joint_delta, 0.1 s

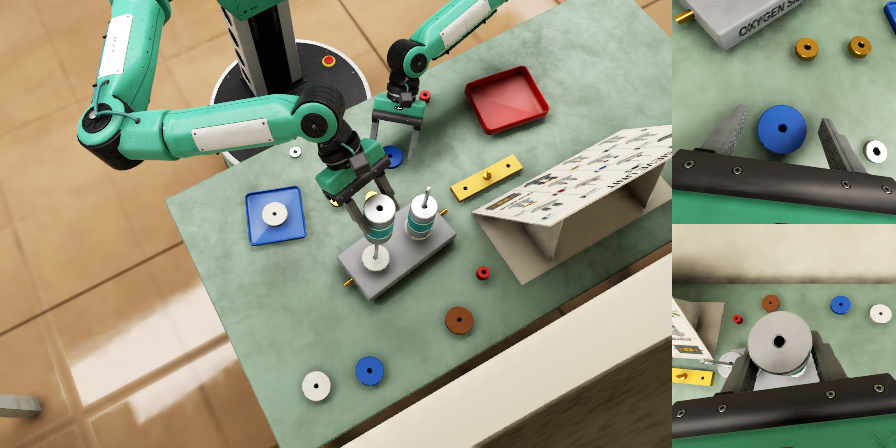R joints 94 33 -77 91 -117 76 -133, 761 -138 294, 65 12 -75, 18 -98 0, 53. L joints 76 40 -96 120 -139 51 -129, 558 34 36, 48 -47 -74, -70 -72 0, 78. Torso joints 508. Base. Camera 1042 -342 1155, -33 15 -93, 51 86 -5

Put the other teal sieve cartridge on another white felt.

R496502498503496496502490 B500500500
